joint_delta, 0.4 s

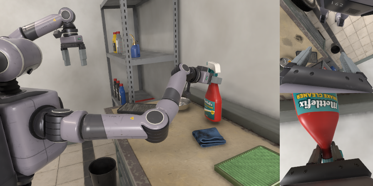R joints 77 70 -51 75 -147 57 -138, 590 -657 203, 76 -58 -31, 60 80 -2, 32. L joints 155 -17 -122 43 -14 110 -126, 336 -64 325, 0 0 -100, 0 100 0, 94. Torso joints 289. Camera -318 -740 421, 85 45 -29, 45 -89 -8

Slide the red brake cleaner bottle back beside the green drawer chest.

R475565505524503500528490 L502504500507500497500500
